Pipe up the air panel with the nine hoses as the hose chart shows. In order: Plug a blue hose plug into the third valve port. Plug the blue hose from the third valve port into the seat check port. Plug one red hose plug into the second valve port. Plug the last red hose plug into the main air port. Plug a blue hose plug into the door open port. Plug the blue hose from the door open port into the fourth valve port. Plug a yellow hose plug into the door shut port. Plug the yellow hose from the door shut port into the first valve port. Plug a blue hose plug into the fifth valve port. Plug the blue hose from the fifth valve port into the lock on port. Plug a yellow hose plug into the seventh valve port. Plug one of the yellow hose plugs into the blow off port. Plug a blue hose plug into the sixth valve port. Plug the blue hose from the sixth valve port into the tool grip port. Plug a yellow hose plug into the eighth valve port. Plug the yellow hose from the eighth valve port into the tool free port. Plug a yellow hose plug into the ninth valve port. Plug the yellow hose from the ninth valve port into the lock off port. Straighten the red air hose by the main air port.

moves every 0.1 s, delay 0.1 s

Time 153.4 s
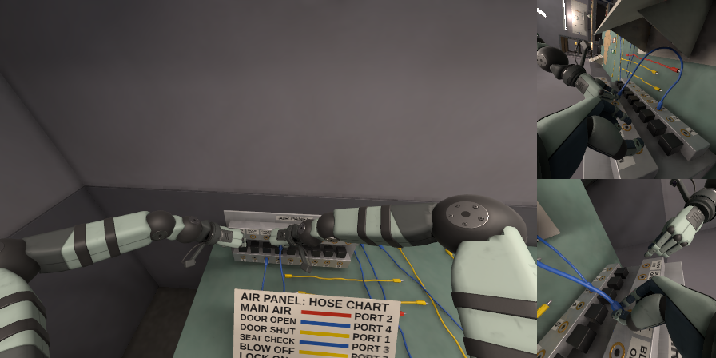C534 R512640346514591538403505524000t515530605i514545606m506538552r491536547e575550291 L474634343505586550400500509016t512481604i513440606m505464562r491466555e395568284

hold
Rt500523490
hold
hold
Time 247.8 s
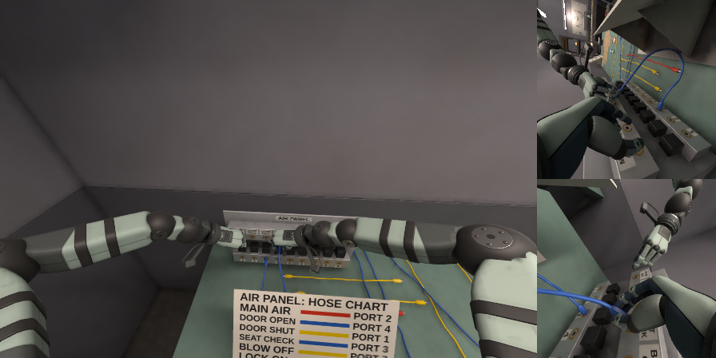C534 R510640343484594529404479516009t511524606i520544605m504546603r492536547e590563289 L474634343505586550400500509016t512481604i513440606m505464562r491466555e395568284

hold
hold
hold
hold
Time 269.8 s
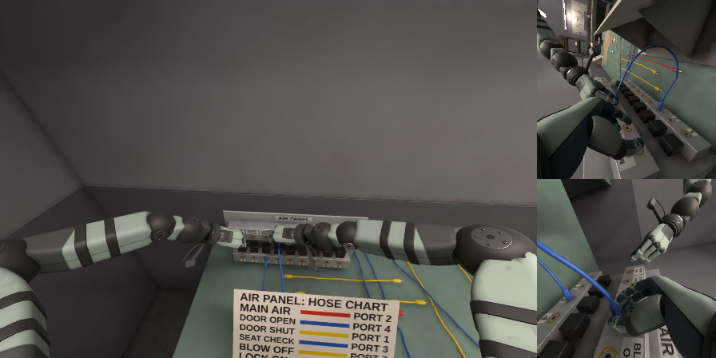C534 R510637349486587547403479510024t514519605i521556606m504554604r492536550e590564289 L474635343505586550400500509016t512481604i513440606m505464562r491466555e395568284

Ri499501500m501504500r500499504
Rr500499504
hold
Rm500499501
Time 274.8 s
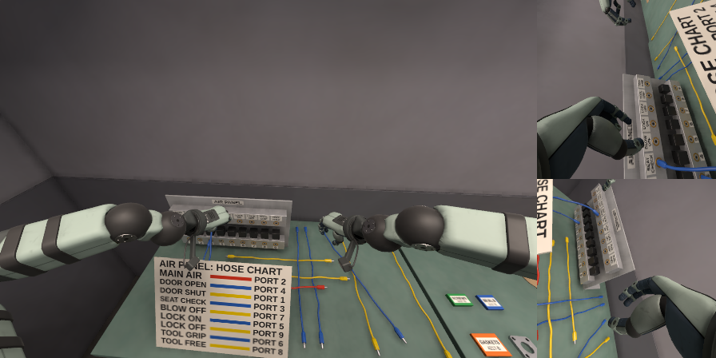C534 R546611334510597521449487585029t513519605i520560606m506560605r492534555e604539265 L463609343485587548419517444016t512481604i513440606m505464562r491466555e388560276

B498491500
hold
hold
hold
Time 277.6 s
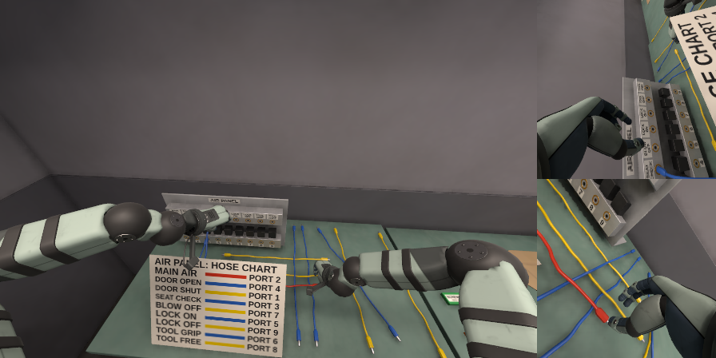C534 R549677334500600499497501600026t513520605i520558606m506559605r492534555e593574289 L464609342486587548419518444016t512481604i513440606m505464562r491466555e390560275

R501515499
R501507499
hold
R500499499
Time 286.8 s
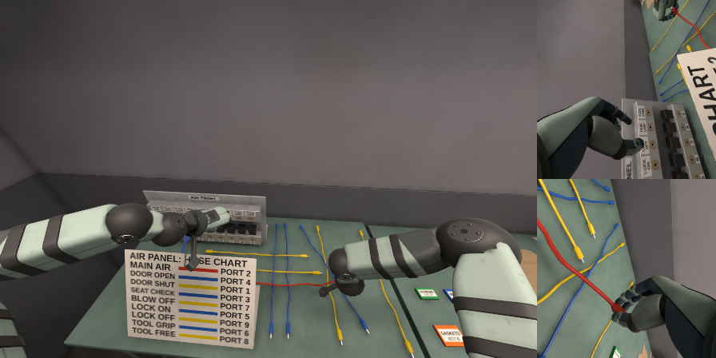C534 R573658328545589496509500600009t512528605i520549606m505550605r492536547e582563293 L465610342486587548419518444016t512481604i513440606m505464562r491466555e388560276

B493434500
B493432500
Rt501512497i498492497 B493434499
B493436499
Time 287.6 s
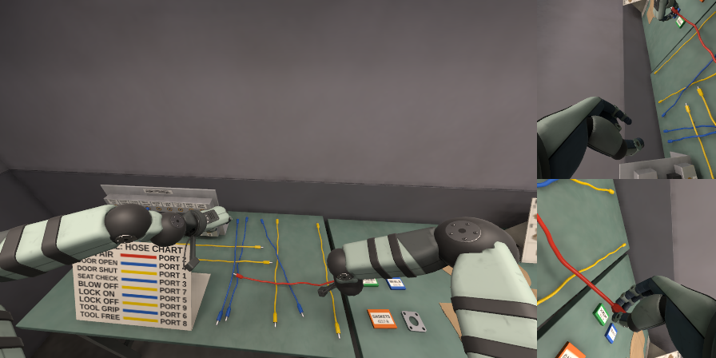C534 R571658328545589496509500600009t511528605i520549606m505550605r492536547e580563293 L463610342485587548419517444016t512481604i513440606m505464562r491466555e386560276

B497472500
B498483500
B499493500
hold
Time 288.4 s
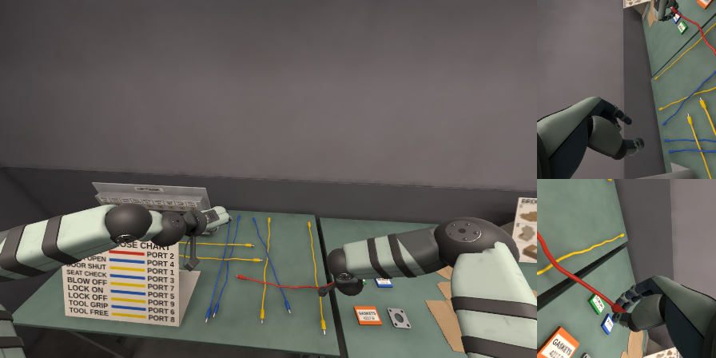C534 R572658328545589496509500600009t511528605i520549606m505550605r492536547e585563292 L464610342486587547419518444016t512481604i513440606m505464562r491466555e391560275

hold
hold
hold
L501503499500498500500t501499500i500501500
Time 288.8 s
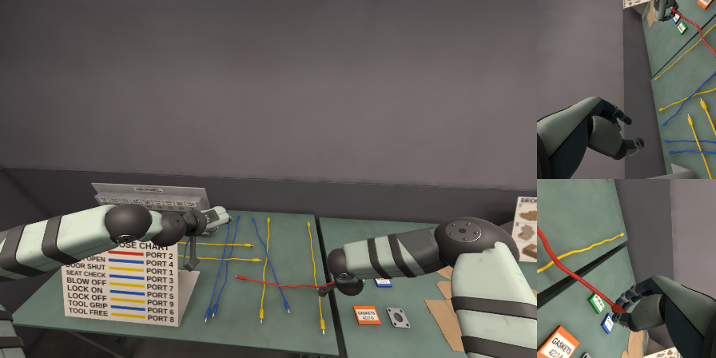C534 R572658328545589496509500600009t511528605i520549606m505550605r492536547e584563292 L464610342486587548419518444016t512481604i513440606m505464562r491466555e390560275

Rt503512496 L504507499499496500500
L507513498498493501500
L508519499497491501500
L509526499497488501500
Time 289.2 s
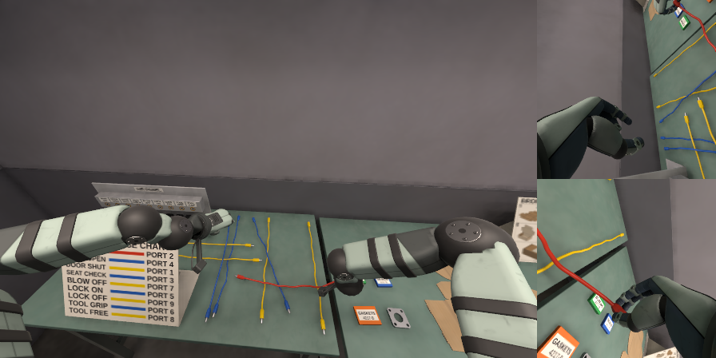C534 R572658328545589496509500600009t512528605i520549606m505550605r492536547e584563292 L466615342481588544425515436015t513480604i513441606m505464562r491466555e395558280

L509531499497486501500
L509534499496485501500
L509534499496485501500
L509535499496485501500e542507531
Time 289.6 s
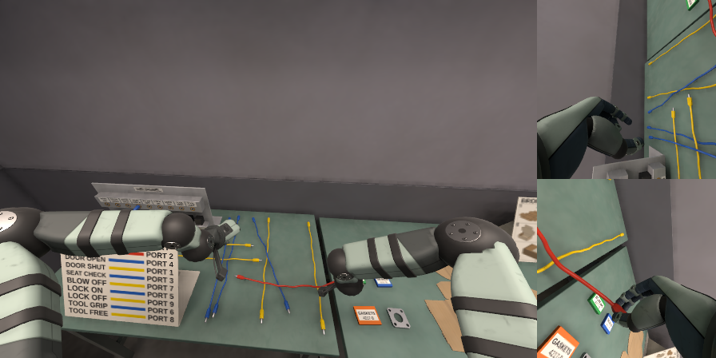C534 R572658328545589496509500600009t512528605i520549606m505550605r492536547e584563292 L469630342472590533440510421015t513480604i513441606m505464562r491466555e409556293

L508536499496485501500
L506537499496485501500
L504537499497485501500
L503538499497485501500
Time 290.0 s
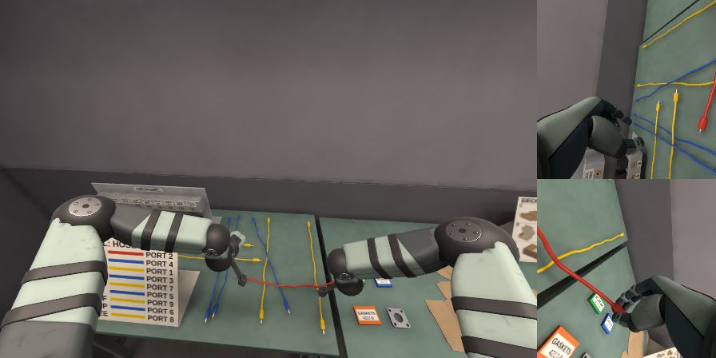C534 R572658328545589496509500600009t512528605i520549606m505550605r492536547e584563292 L471643342465591523456505410015t513480604i513441606m505464562r491466555e422560302

L503539500496485501500e539519514
L502540500497488501500
L501541500498492500500
L501543499499496500500
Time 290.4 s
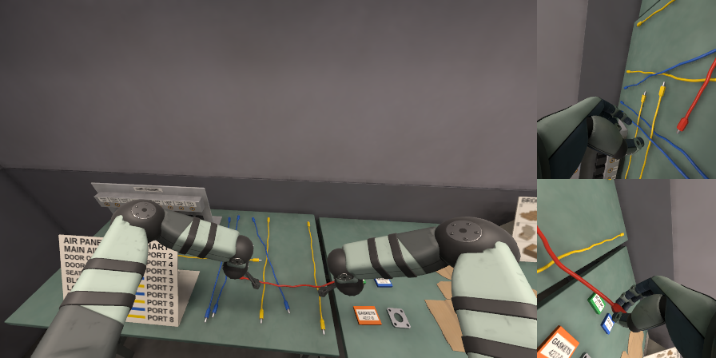C534 R572658328545589496509500600009t512528605i520549606m505550605r492536547e583562292 L472660342461591511474501404015t513480604i513441606m505464562r491466555e437568308

L500543499
L500538498
L500532499
L500524499
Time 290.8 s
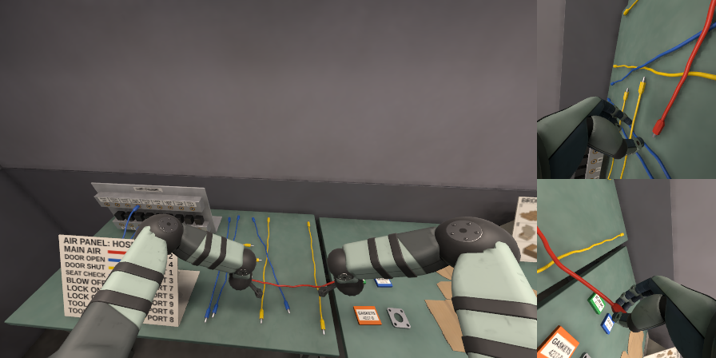C534 R572658328545589496509500600009t512528605i520549606m505550605r492536547e584562292 L472679342460591510476500403015t513480604i513441606m505464562r491466555e443582309

L499517499
L500508499
hold
hold
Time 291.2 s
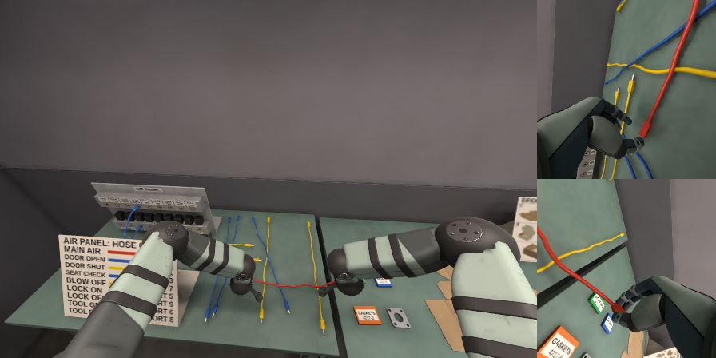C534 R572658328545589496509500600009t512528605i520549606m505550605r492536547e584562292 L472684342460591510476500403015t513480604i513441606m505464562r491466555e444585309

hold
hold
L499500499
hold
L499500499
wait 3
L500500499
L500501498
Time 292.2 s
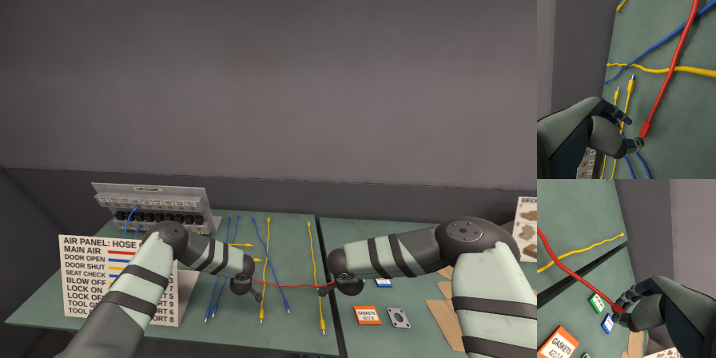C534 R572658328545589496509500600009t512528605i520549606m505550605r492536547e584562292 L472684342460591510476500403015t513480604i513441606m505464562r491466555e444586309

L500503498501499499500
L500504499502499499500
L500504499
L500504499502500500500
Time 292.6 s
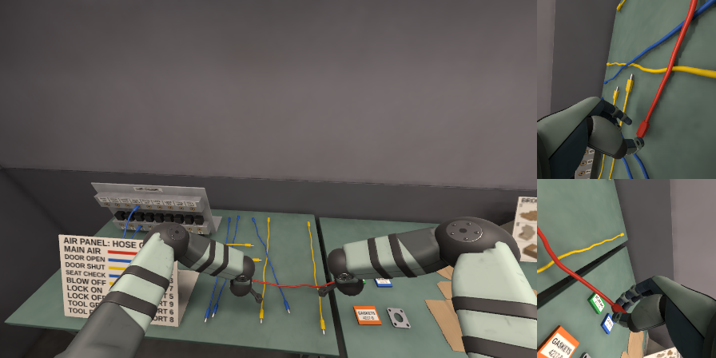C534 R572658328545589496509500600009t512528605i520549606m505550605r492536547e584562292 L472685342461591511477501403015t513480604i513441606m505464562r491466555e444587309

L500505498
L500505498501500499500
L500505499e498506499
L499504499
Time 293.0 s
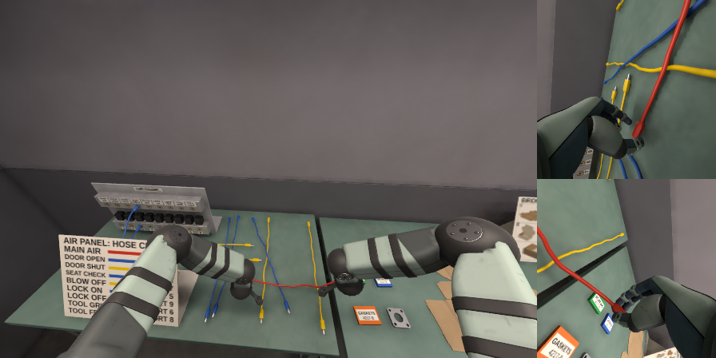C534 R572658328545589496509500600009t512528605i520549606m505550605r492536547e584562292 L472688342461591512477503403015t513480604i513441606m505464562r491466555e445589309

L499504499
L500503499
hold
L500499499
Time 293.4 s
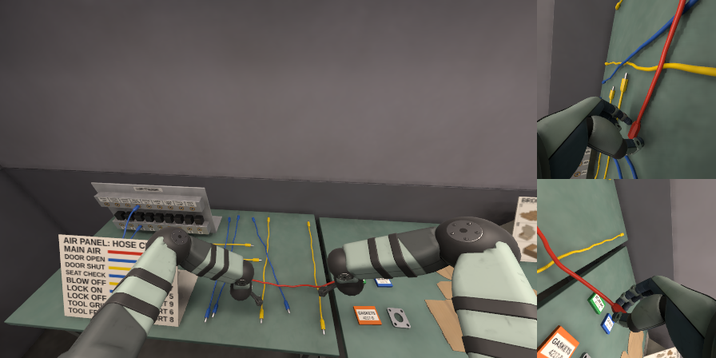C534 R572658328545589496509500600009t512528605i520549606m505550605r492536547e584562292 L472689342462592512477503403015t513480604i513441606m505464562r491466555e445590309

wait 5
Li500501500
Lt500497500i500505500
Lt500496500i500506500
Li500506500
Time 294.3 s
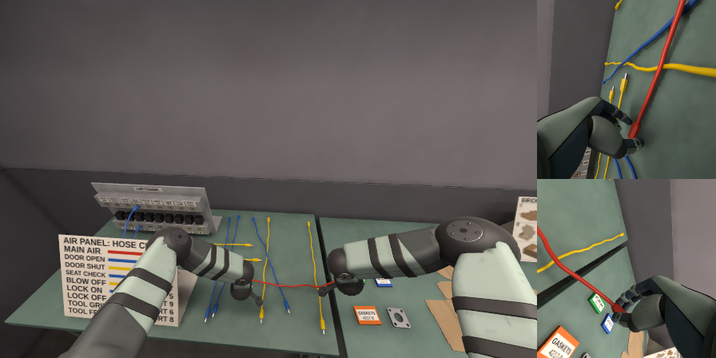C534 R572658328545589496509500600009t512528605i520549606m505550605r492536547e584562292 L472689342462592512477503403013t513479604i513443606m505464562r491466555e444590309

Lt500496500i500506500
Li500506500
Lt500497500i501506500
Lt500496500i501507499
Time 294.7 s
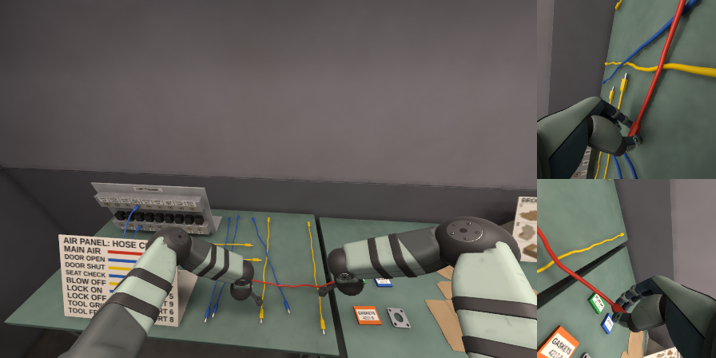C534 R572658328545589496509500600009t512528605i520549606m505550605r492536547e584562292 L472689342462592512477503403006t513475604i513449606m505464562r491466555e444590309

Lt500499500i501503499
Lt500495499i501507498m500500499
Lt501491497i502510496m500500497r500500498
Lt501490497
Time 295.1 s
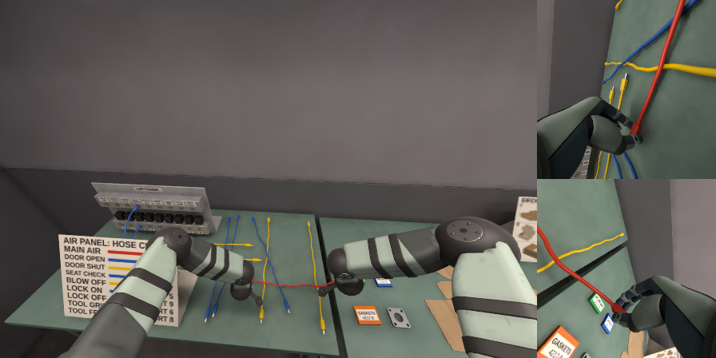C534 R572658328545589496509500600009t512528605i520549606m505550605r492536547e584562292 L472689342462592512477503403004t513475605i514452606m505464562r491466555e444590309

Lt501489497i501511496m500500497r500500497
Lm500500497
Lr500500498
Ri499493498m499495498 Lm500500497r500500498
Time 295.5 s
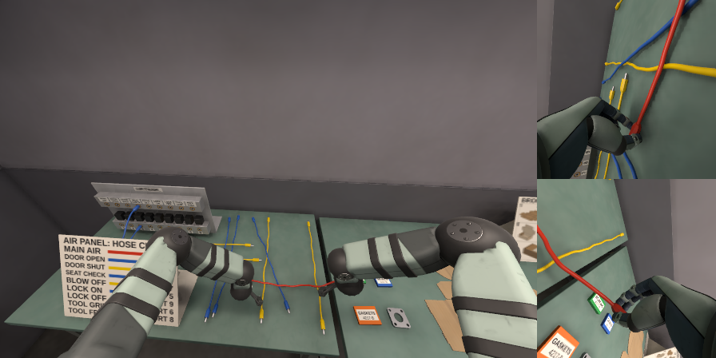C534 R572658328545589496509500600009t512528605i520549606m505550605r492536547e584562292 L472689342462592512477503403003t513474604i513452605m505463559r491466552e444590309

hold
Lm500500497r500499498
hold
Lm500500498r500499498
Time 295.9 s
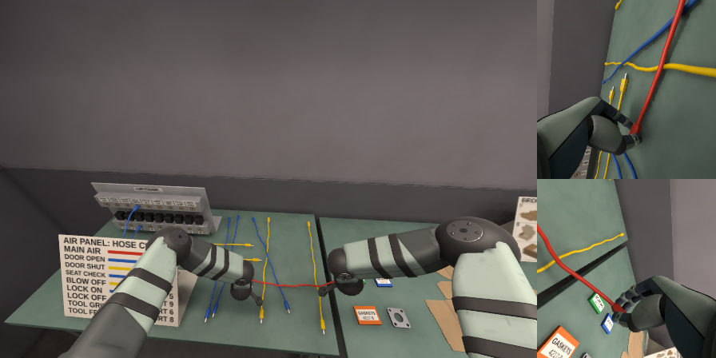C534 R572658328545589496509500600009t512528605i520549606m505550605r492536547e584562292 L472689342462592512477503403003t513474604i513452606m505463555r491465549e444590309

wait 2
R498498499 L500497499m500499499r500499498
R496496499e493495502 L500493499
R493493499 L500487499
R490490499e487489502 L499483498
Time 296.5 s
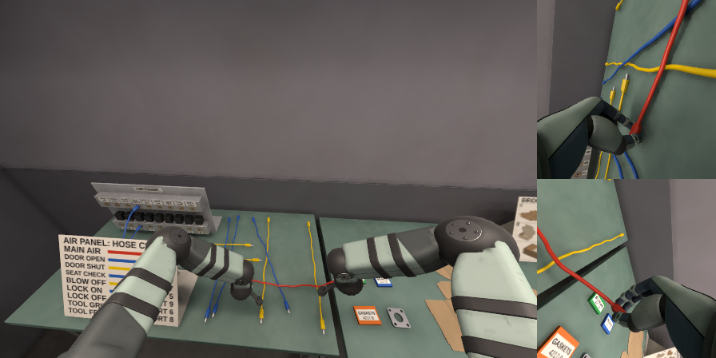C534 R571657328545589496509500600009t512528605i520549606m505550605r492536547e582562292 L472688342462592512477503403004t513474604i513452606m505462553r491464547e444589309

R489487500500498500500 L499478498501501501500
R488484501501496499500e488484499 L499474499501502501500
R488483500501494499500e485480498 L499471499501503501500
R488482500501494499500 L498472498501504501500
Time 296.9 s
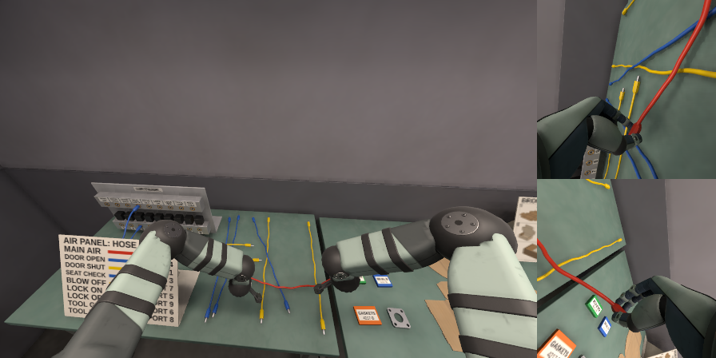C534 R567652328546589497506500600009t512528605i520549606m505550605r492536547e578556292 L472680342461591514475504403004t513474604i513452606m505462553r491464547e442584309

R489481500501494499500 L496472498501504501500
R490481500501494499500 L495472498501504502500
R490481500501494498500 L494471498501504502500
R490480500501494499500 L494472498501504501500e485481496
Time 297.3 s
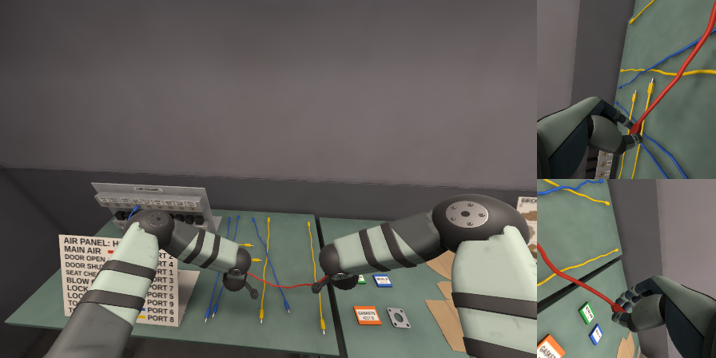C534 R563645329547588503497498600009t512528605i520549606m505550605r492536547e575549290 L470668342461590517469505405004t513474604i513453606m505462553r491464547e439575309

R490480500501494499500 L492472499501504501500
R490480501501494499500 L492472499502504501500
R490481501501494499500 L493472499502504501500
R490482501501494499500 L493472498501504501500
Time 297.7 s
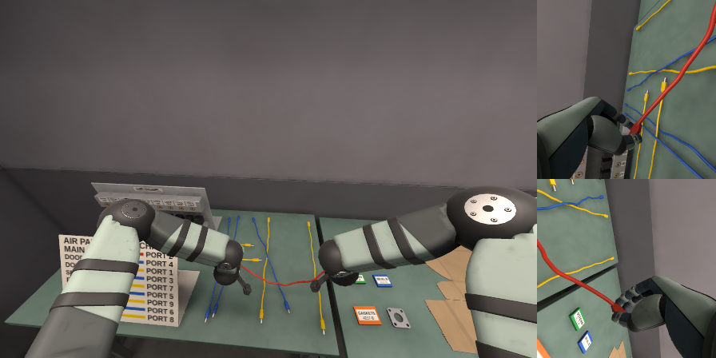C534 R558637330548587508488497599009t512528605i520549606m505550605r492536547e574543288 L467656342460589521463506407004t513474604i513453606m505462553r491464547e432566306

R490482501501494499500 L493472498501504502500
R488482501502494499500 L493472498501504502500e481484489
R488483500502494499500 L492473499501504501500
R488483500501494499500 L491474499501504501500
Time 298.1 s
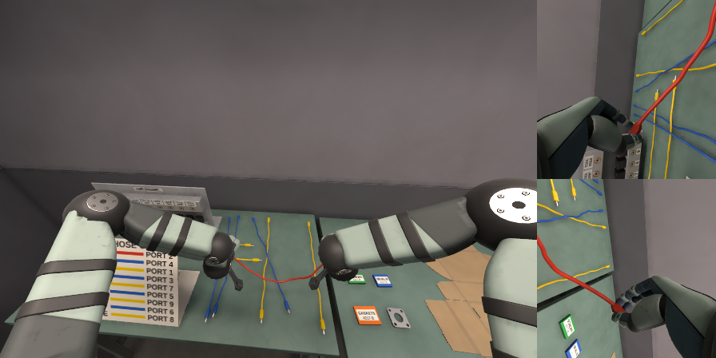C534 R554629331548586514479495598009t512528605i520549606m505550605r492536547e573537284 L464645342460588525458507410004t513474604i513453606m505462553r491464547e425557302

R487482501501493499500t501511497i499492497m500496498 L491474499501505502500
R488483501501493499500 L492474499502505502500
R488483501501494499500 L491474499502505501500
R488484501501494499500 L490473499501505501500
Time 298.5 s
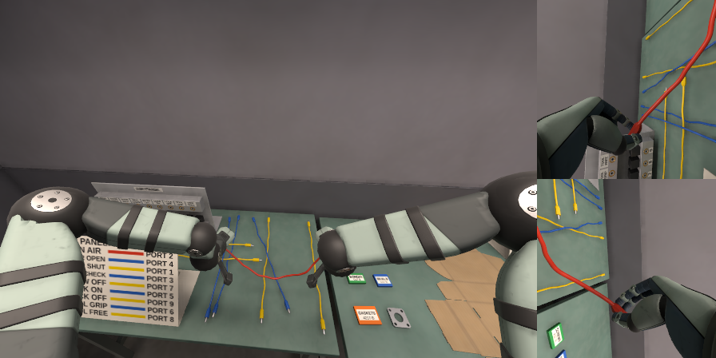C534 R549622332548585520470494595009t512527605i521548606m505550605r492536547e573533281 L461634342460587530451508413004t513474604i513453606m505462553r491464547e417551296

R487484501501494499500 L490473499501505501500
R486484501501494499500 L489474500502505502500
R486484501501493498500e500496496 L489474500502505502500
R487484500501493499500 L488474499501505502500
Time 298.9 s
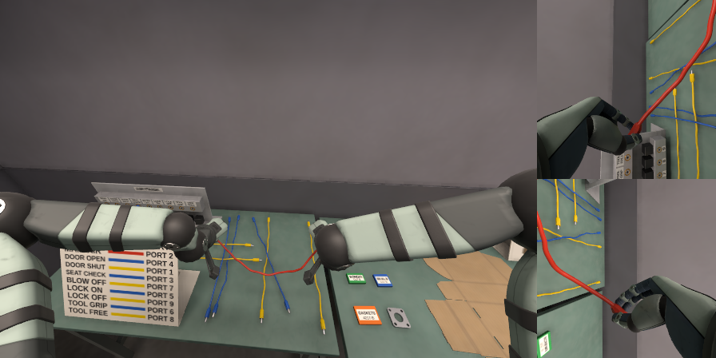C534 R543615333548584526461494592009t511527605i521548606m505550605r492536547e573529278 L456623343461585535445508417004t513474604i513453606m505462553r491464547e407547287

R487484501502494499500 L487474499501505501500
R486484501502494499500 L487474499501505501500e477506479
R487487501501494499500t503512497i498494498 L488477499501504501500
R489488501501495499500 L490481499501503501500
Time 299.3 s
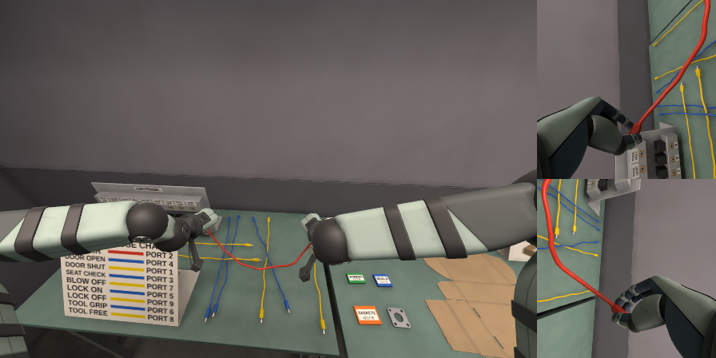C534 R536608335547582533452493587009t511527605i521548606m505550605r492536547e572527276 L450611343462584540438509422004t513474604i513453606m505462553r491464547e395549276

R493491500501496499500 L493485499501503501500t502489497i501510497m500500499
R495493500 L495488499501502501500
R497496499500498500500 L498492499501501501500
R499498499
